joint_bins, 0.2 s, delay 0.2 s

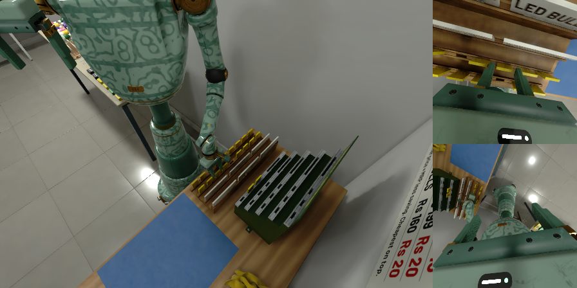R joints 122 25 -93 106 -96 112 -136, 342 -65 714, 0 0 -100, 0 -100 0, 110. L joints -9 11 -12 77 15 -69 84, 281 297 89, 16 18 -97, 74 -67 0, 43. Torso joints 712. Base. Camera 728 337 959, -57 -4 -82, -3 100 -3

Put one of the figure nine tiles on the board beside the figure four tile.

128 128 128 128 128 128 128 255 129 128 128 125 127 131 128 99 128 128 128 128
